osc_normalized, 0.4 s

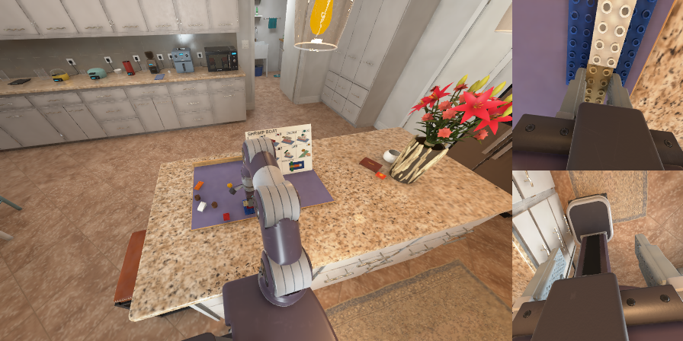R 329 -114 1221, 0 0 -100, 0 -100 0, 94. L 58 607 980, 0 0 -100, -2 -100 0, 31. Base. Head 76 45. Camera -40 82 1743, 17 69 -71, 97 -24 0

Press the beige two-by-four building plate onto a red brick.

[-0.004, -0.003, 0.001, 0.000, 0.000, 0.000, -1.00, 0.015, 0.002, -0.029, 0.000, 0.000, 0.000, 0.99, 0.000, 0.000, 0.000, 0.000, 0.000]
